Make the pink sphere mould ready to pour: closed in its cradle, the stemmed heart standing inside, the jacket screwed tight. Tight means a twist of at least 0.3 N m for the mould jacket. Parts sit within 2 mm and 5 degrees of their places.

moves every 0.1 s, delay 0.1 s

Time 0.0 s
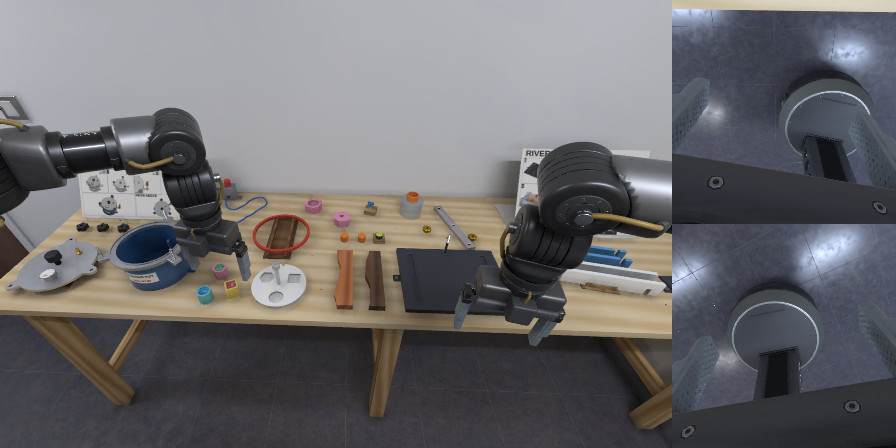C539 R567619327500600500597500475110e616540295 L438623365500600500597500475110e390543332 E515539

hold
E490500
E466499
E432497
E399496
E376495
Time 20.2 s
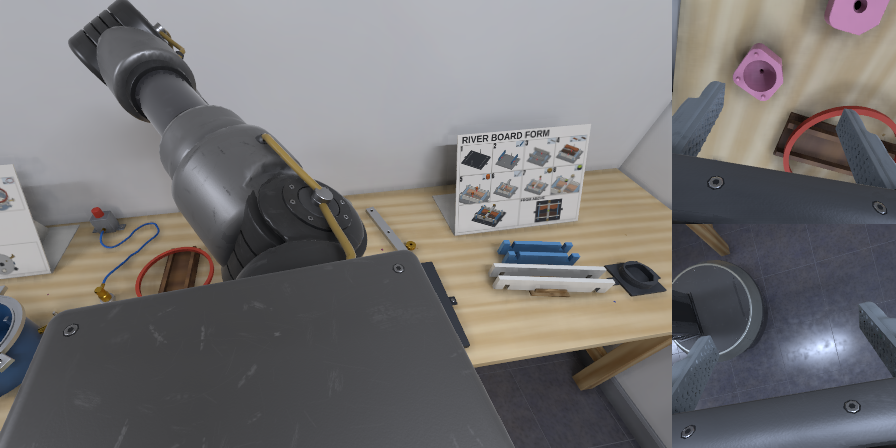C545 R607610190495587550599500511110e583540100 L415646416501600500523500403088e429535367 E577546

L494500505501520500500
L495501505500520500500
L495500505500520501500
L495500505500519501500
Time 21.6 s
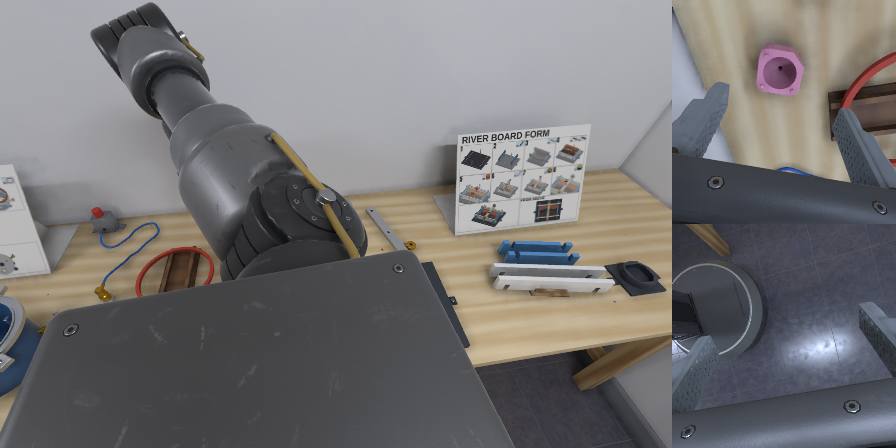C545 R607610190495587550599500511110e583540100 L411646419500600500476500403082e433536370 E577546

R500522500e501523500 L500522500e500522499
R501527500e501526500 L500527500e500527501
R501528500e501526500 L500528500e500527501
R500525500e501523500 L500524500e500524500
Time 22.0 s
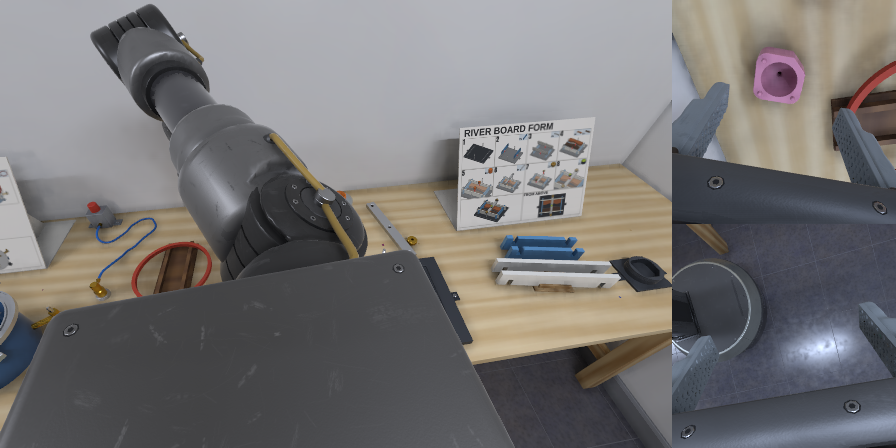C545 R607611190495587550599500511110e584541100 L411647419500600500476500403082e433537370 E577546

R500521500e500521500 L500521500e500521500
R499516499e499519500 L500516500e500516499
Re499511500 Le500509499
hold
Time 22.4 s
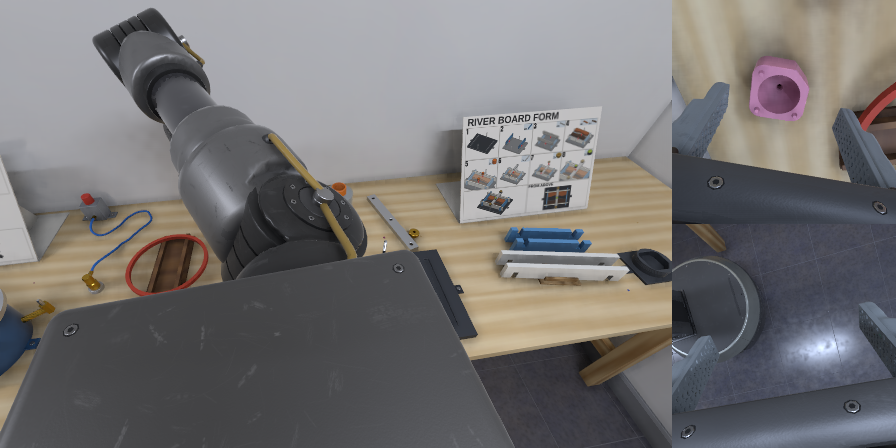C545 R608611190494587550599500511110e584541100 L411648419500600500476500403082e433537370 E577546

hold
hold
hold
L499503500500499500500
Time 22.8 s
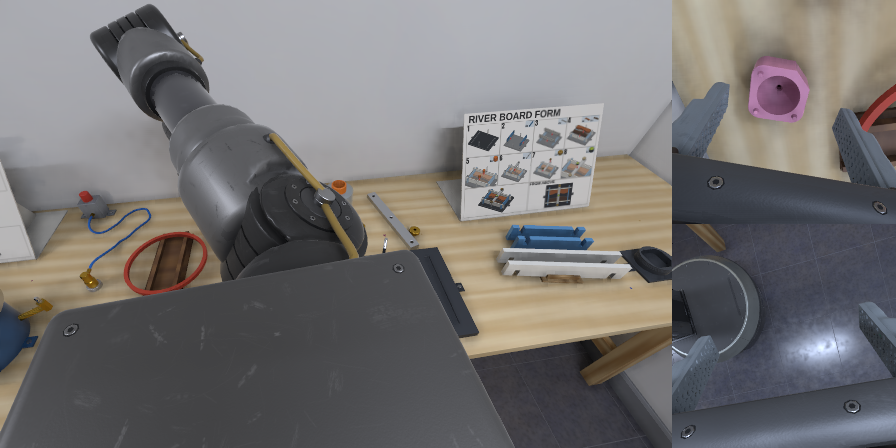C545 R607610190495587550599500511110e583541100 L411647419500600500476500403082e433536370 E577546

L498506501500499500497
L496510502500498500500
R500500500 L495513503500497500500
L495514503500496500500
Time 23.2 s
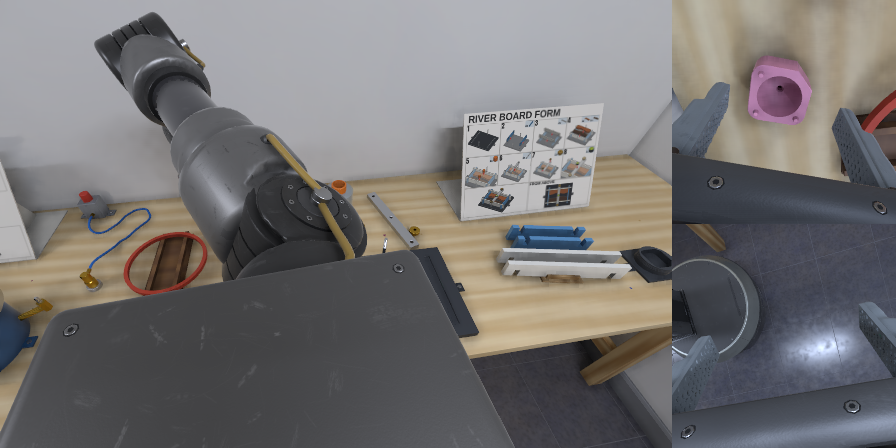C545 R607610190495587550599500511110e583541100 L410649420500600500478500402079e433539371 E577546

L496513503500497500500
L498514502500498500500e497517499
L499514500500499500497e494519497
L500515498e492520496
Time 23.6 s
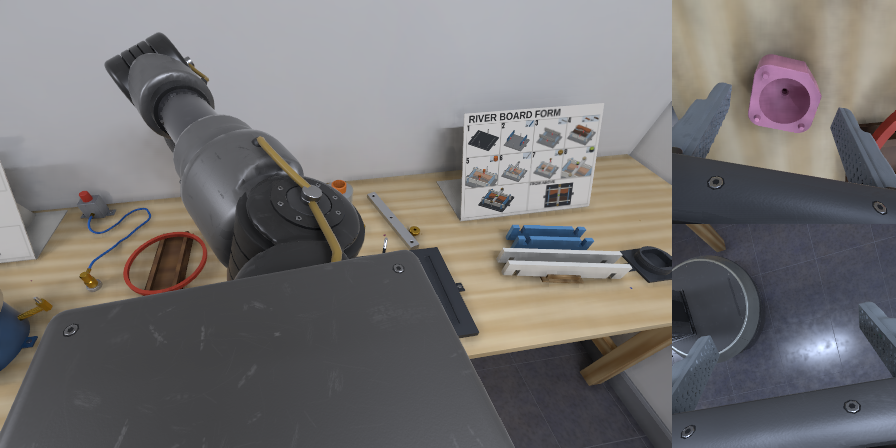C545 R607610190495587550599500511110e583541100 L409654420501600500482500402076e433544371 E577546

L500514498e495518497
L500513499e497517497
Re501499501 L500509500e498513498
L499505500
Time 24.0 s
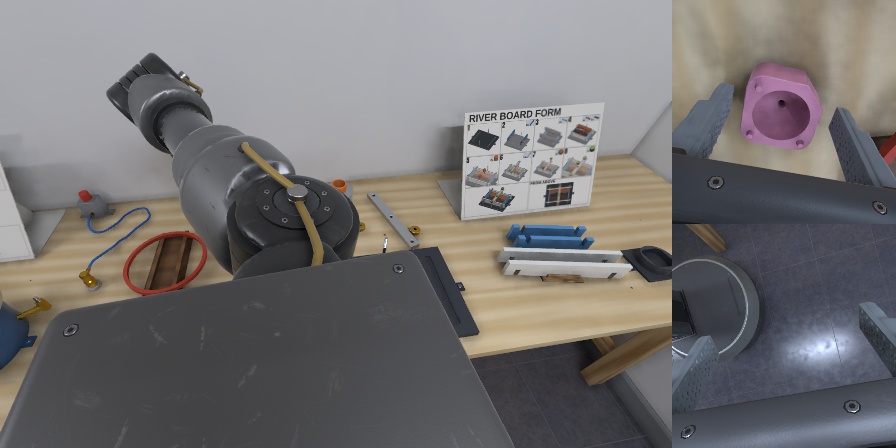C545 R608609190495587550599500511110e583540100 L409658420501600500482500402076e431551370 E577546

hold
hold
hold
hold
L500499501500500500492
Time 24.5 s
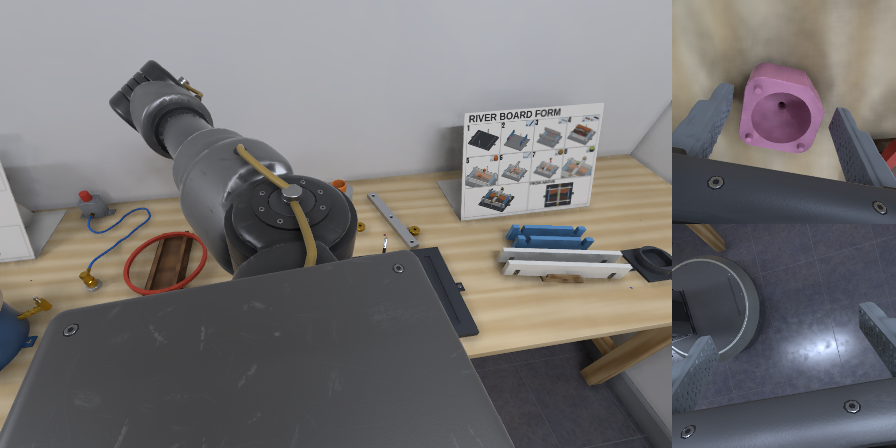C545 R607610190495587550599500511110e583541100 L409660420501600500482500402076e430554370 E577546

L500498502
L500498501500500500491
L500499500500500500491
hold
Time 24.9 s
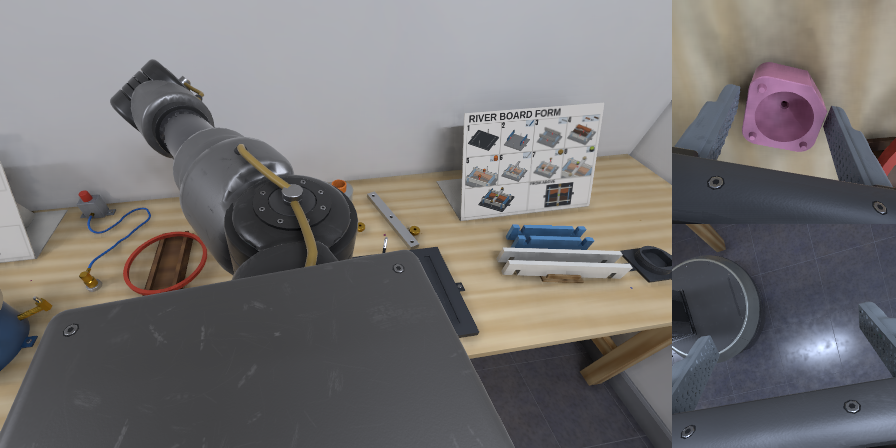C545 R607610190495587550599500511110e583541100 L409660420501600500482500402061e431554370 E577546

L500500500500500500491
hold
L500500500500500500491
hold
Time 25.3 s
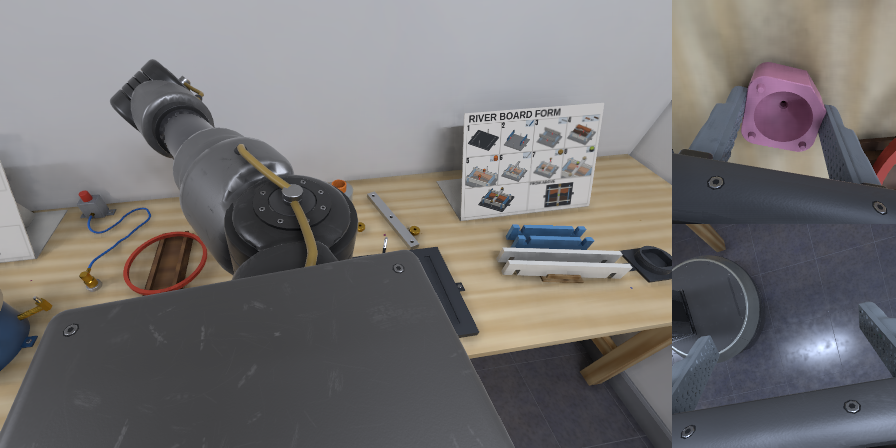C545 R607610190495587550599500511110e583541100 L409660420501600500482500402056e431554370 E577546

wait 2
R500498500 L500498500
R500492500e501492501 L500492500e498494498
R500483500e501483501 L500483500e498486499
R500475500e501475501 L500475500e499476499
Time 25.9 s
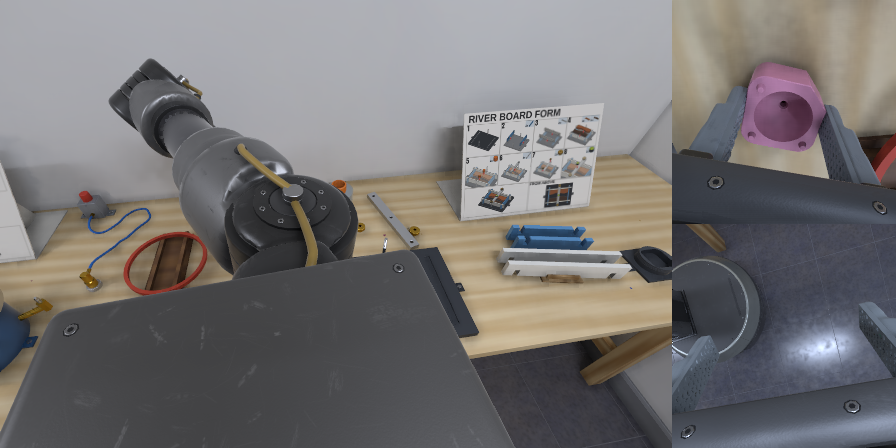C545 R607609190494587550599500511110e583541100 L409659420501600500482500402056e430554369 E577546

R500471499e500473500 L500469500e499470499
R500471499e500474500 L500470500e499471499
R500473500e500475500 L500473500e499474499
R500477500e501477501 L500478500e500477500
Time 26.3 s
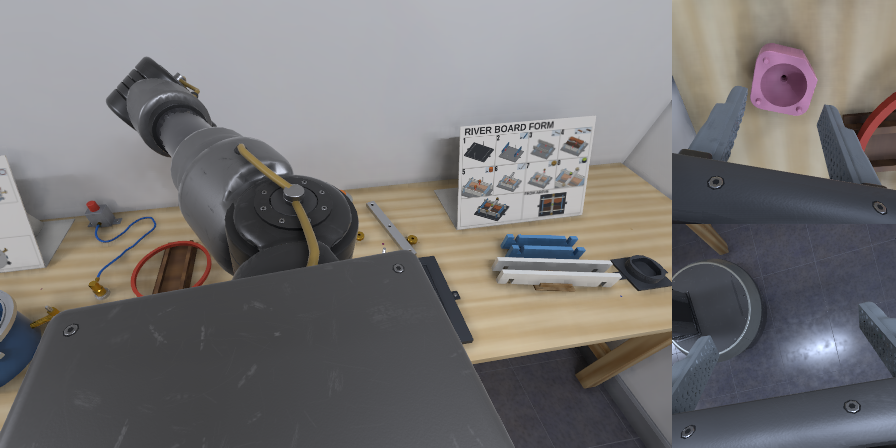C545 R608608190495587550599500511110e583541100 L408658420500600500482500402056e430554369 E577546

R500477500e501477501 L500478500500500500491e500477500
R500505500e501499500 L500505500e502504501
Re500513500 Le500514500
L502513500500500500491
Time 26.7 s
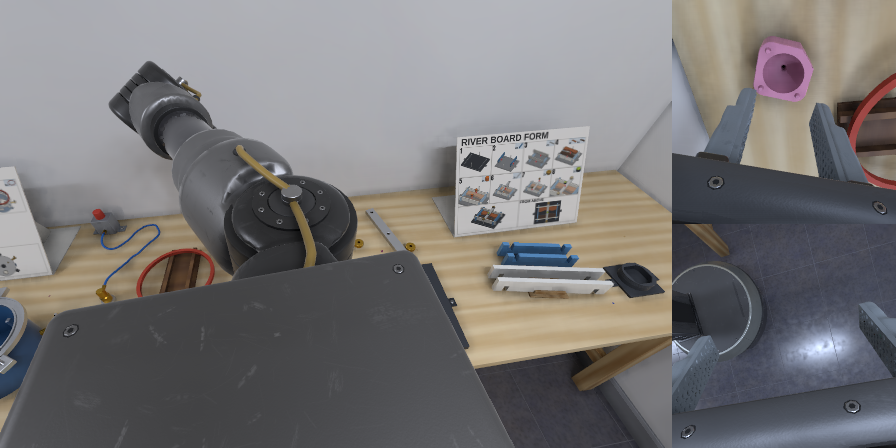C545 R608611190495587550599500511110e584539100 L409661420501600500482500402041e430553370 E577546

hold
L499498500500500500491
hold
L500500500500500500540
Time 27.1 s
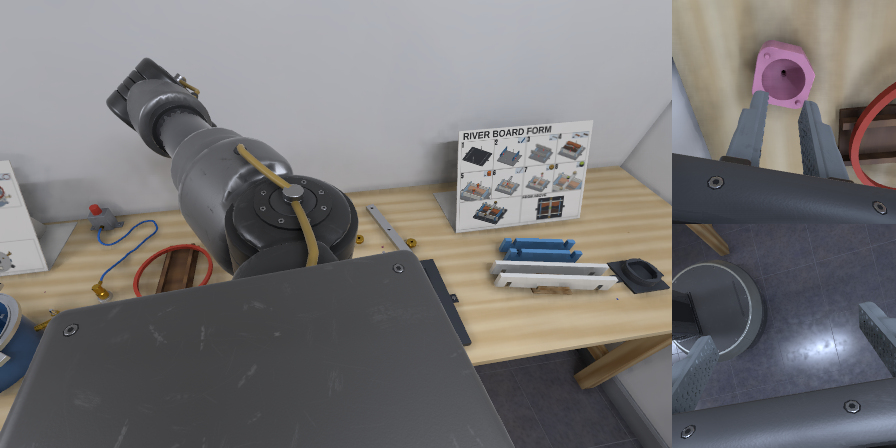C545 R607609190495587550599500511110e583540100 L408658420500600500482500402026e430553369 E577546

L502500500500500500540
L502500500500500500540
L502500500500500500539
L501500500
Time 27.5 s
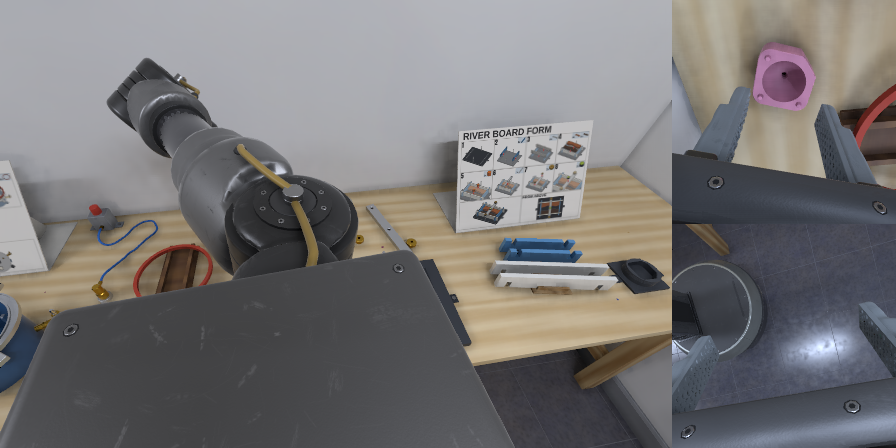C545 R607609190495587550599500511110e583540100 L409658420500600500482500402059e430553369 E577546

hold
hold
hold
R500502500e500502500 L500502500e500501500
R500508500e500508500 L500508500e500507500
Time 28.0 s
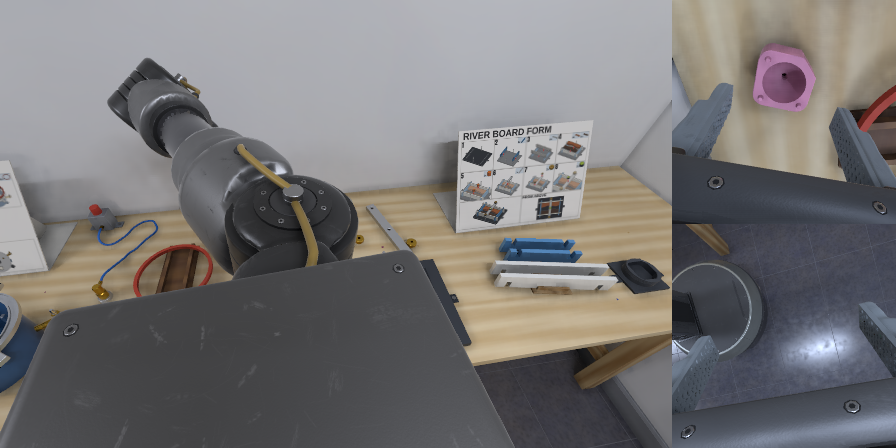C545 R607609190495587550599500511110e583540100 L409658420500600500482500402077e430553369 E577546

R500517500e500517500 L500516500e500516500
R500524500e500524500 L501524500e500524500
R500528500e500527500 L500528500e501529500
R500528500e500526500 L500528500e501528501
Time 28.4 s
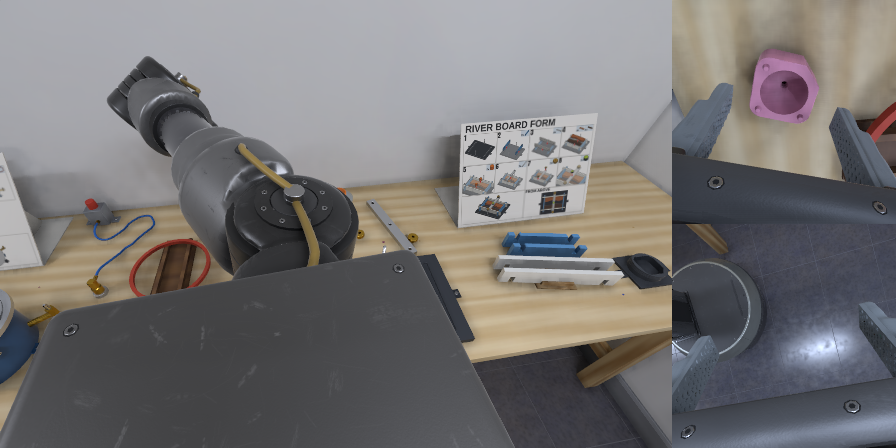C545 R607609190494587550599500511110e583538100 L409658420500600500482500402077e430551369 E577546

R500524500e500524500 L500524500e500524500
R500518500e499521500 L500517500e499518499
hold
L499502500
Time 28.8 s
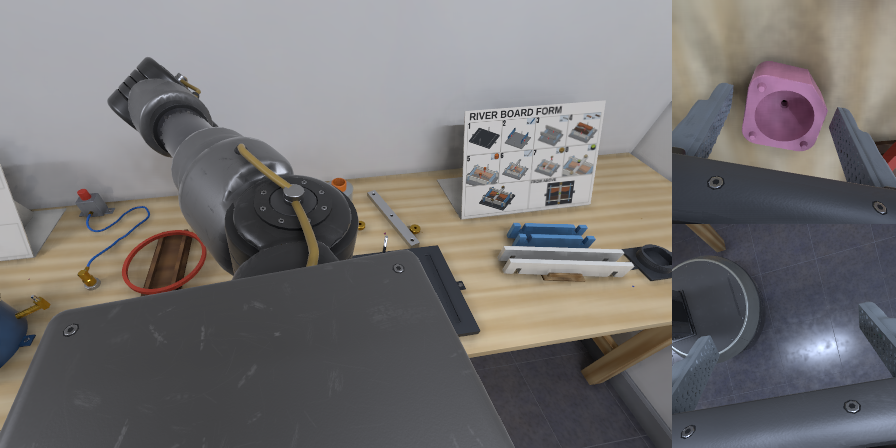C545 R607608190495587550599500511110e583539100 L409658420500600500482500402077e430552369 E577546

hold
hold
hold
L501501500500500500496
L501502500
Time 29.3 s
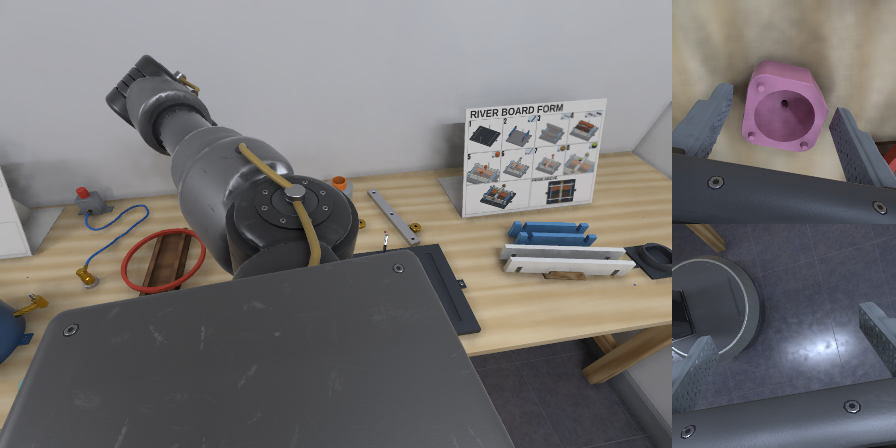C545 R607608190495587550599500511110e583539100 L409657421500600500482500402077e430552369 E577546

R500500499 L501504500500500500460
L501504500500500500460
L501502500500500500460
L501502500500500500490
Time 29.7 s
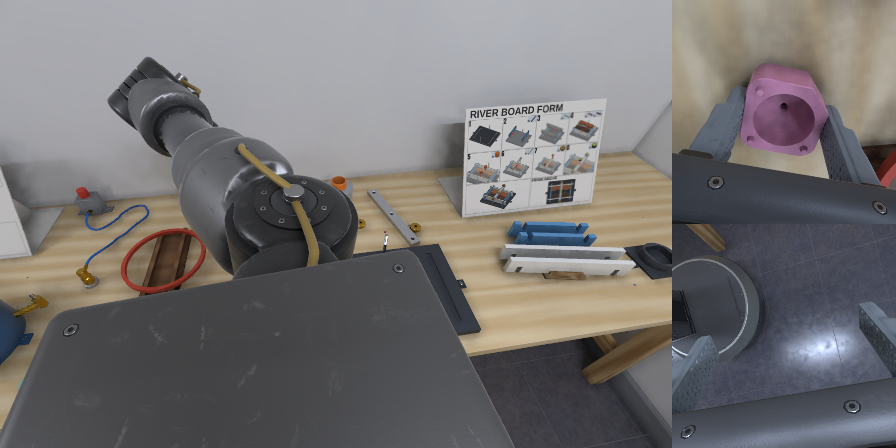C545 R607608190495587550599500511110e583539100 L409658421500600500482500402056e430553370 E577546

L501502500500500500490
L501502500500500500490
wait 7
L501500500
L500499500
L500497500
L500496499
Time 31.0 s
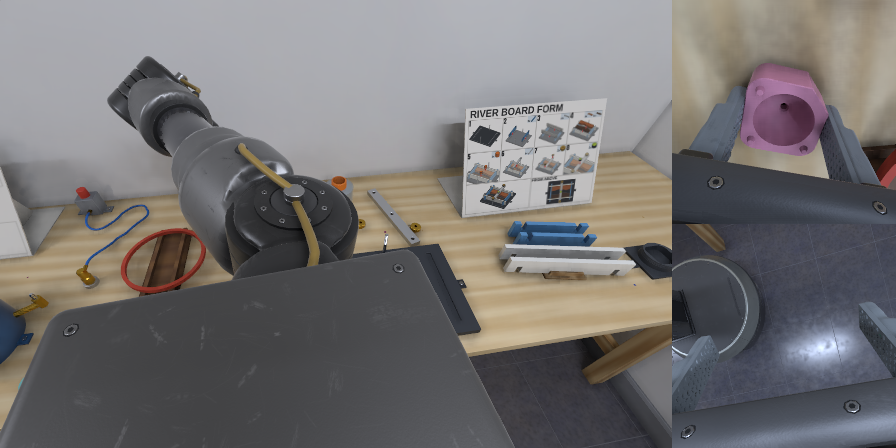C545 R608608190495587550599500511110e583539100 L410658420500600500482500402056e430553369 E577546

L500495500
L500496500
L500495501
L500495500
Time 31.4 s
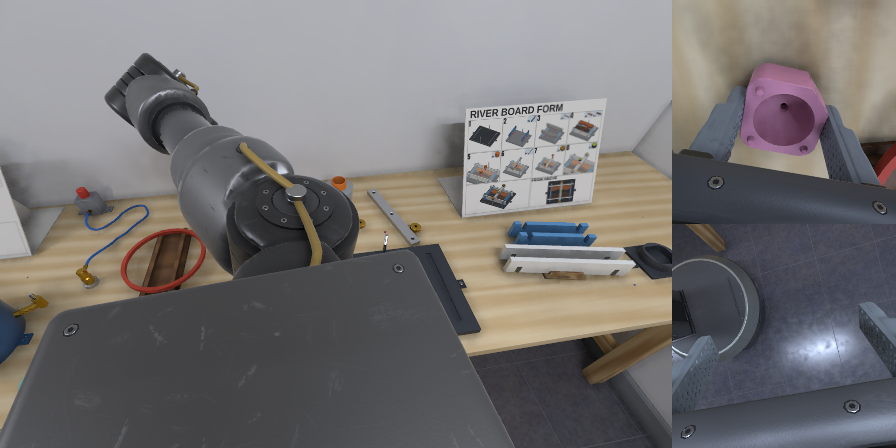C545 R608608190495587550599500511110e583539100 L410657421500600500482500402056e430551369 E577546

L499495500
L499495499
hold
hold
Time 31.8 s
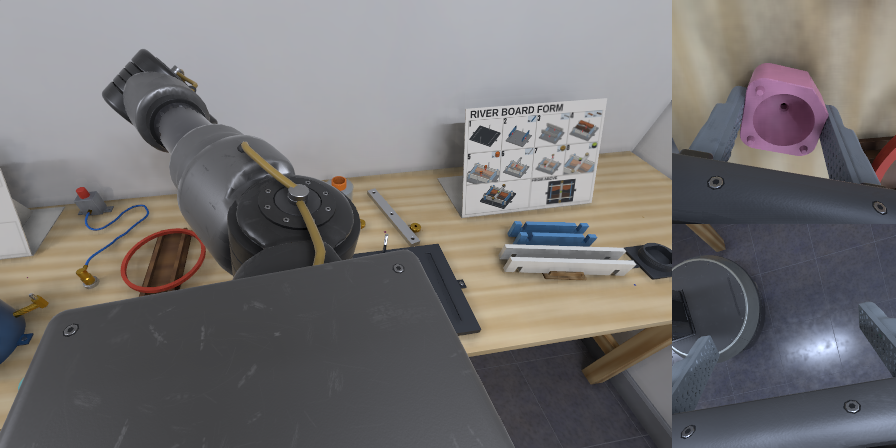C545 R608608190495587550599500511110e583539100 L409655421500600500482500402056e430550369 E577546

hold
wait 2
R500498500e500498500 L500498500e500501500
R500492500e500492500 L500492500e500495500
R500484500e500484500 L500483500e499485499
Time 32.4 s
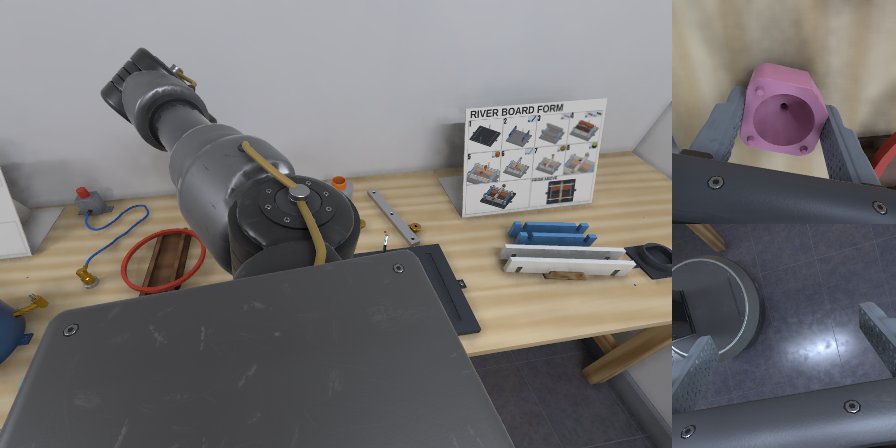C545 R607608190495587550599500511110e583539100 L409655420500600500482500402056e430550369 E577546

R500476500e500478500 L500475500e499476499
R500471499e499475500 L500471499e499472499
R500473499e500476500 L500473499e500474500
R500475500e500475500 L500474500e500474500
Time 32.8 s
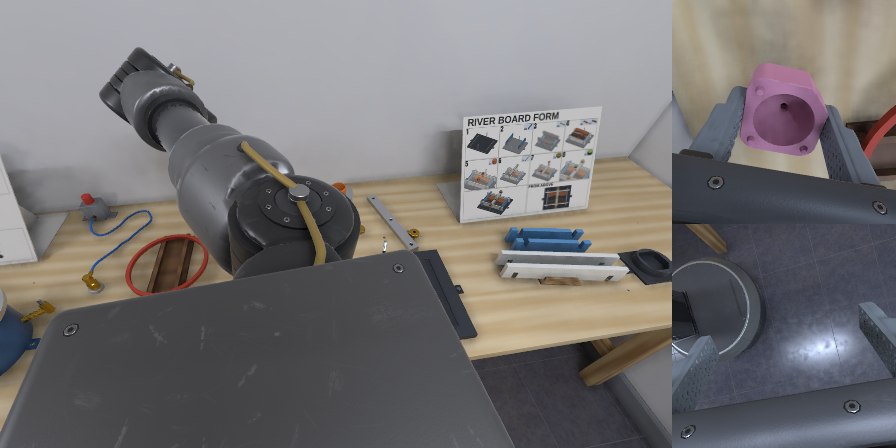C545 R608606190495587550599500511110e583539100 L409653421500600500482500402056e429549369 E577546

R500478500e500477500 L500477500e500477500
R500479500e500478500 L500478500e500479500
R500479500e500478500 L500478500e500479500
R500481500e501480500 L500480500e500480500
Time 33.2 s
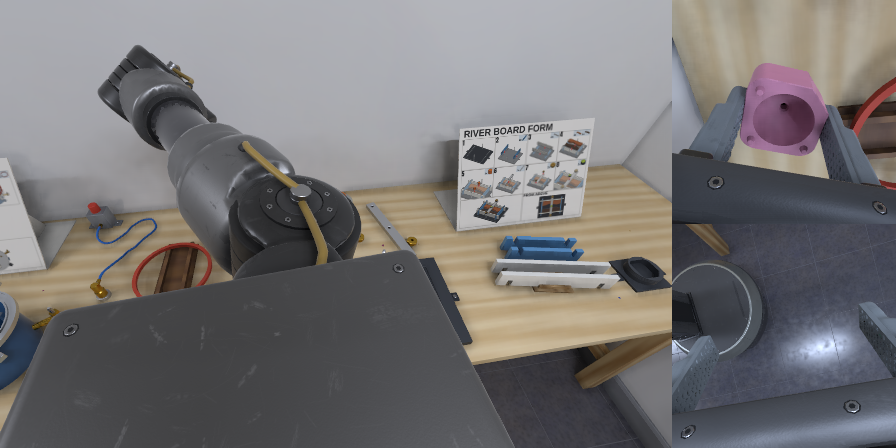C545 R607606190495587550599500511110e583539100 L409653421500600500482500402056e429549369 E577546

R500488500e501484500 L500487500e501486501
hold
hold
hold
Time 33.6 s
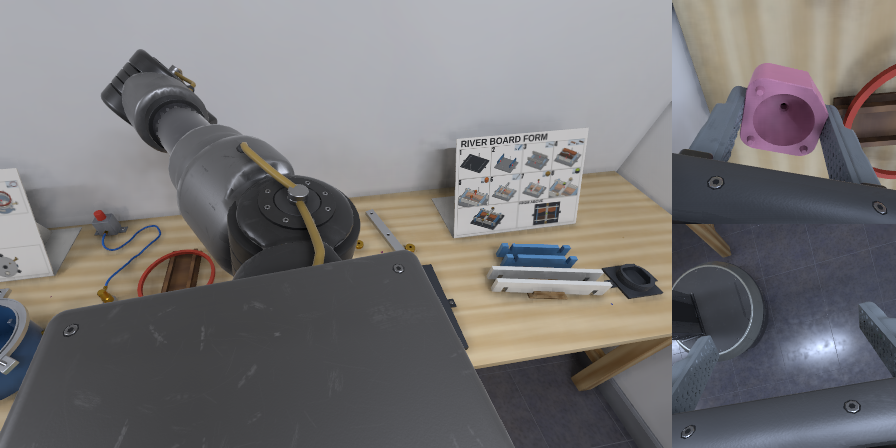C545 R607608190495587550599500511110e583539100 L409655421500600500482500402056e430550369 E577546

hold
R500499499
L502499499
L509499499
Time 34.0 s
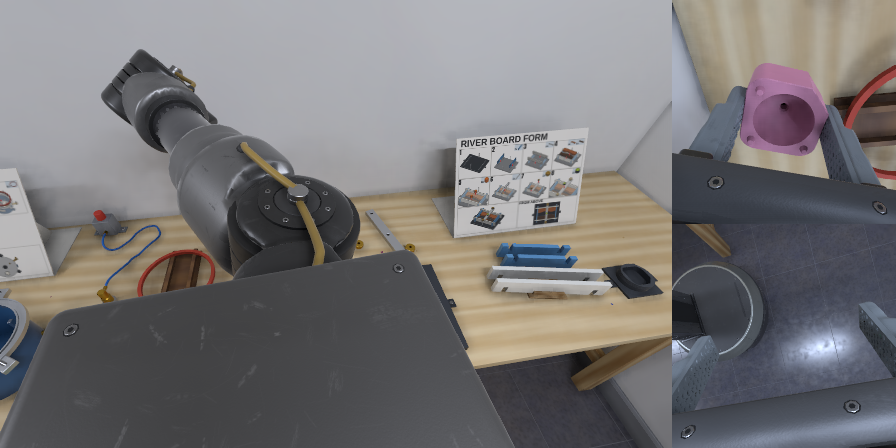C545 R607608190495587550599500511110e583539100 L409655421500600500482500402056e430550369 E577546

L519497498
L531495497
L539493495
L544494495
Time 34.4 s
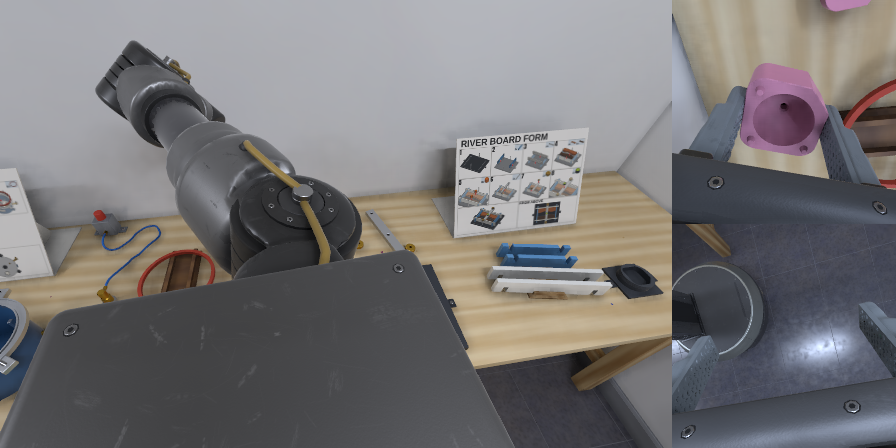C545 R608608190495587550599500511110e583539100 L418654420500600500482500402056e429547368 E577546

L545495495
L546497496
L547498495
L546499494
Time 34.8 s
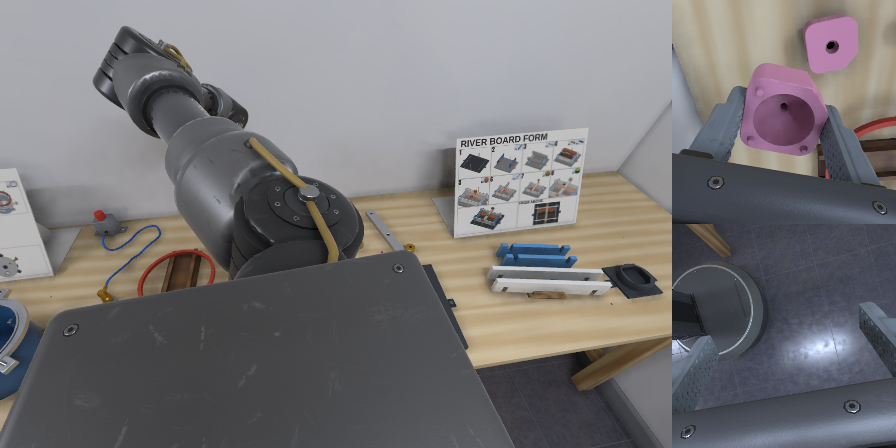C545 R607608190495587550599500511110e583539100 L434652418500600500482500402056e430543369 E577546

L546499493
L544498493
L544497493e509502507
L544497494e510504508
